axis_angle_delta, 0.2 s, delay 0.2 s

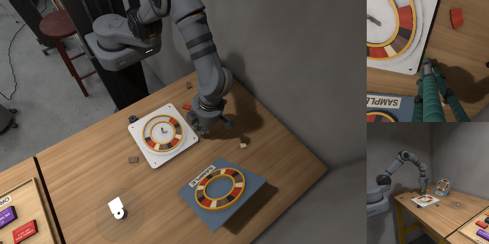R 581 87 18, 0 0 -100, -86 51 0, 26. Base. Camera 785 -159 681, -37 28 -89, 57 82 2

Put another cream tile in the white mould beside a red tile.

position: 0.0 0.0 0.3; gripper: 2.2
base: 0.0 0.0 0.0
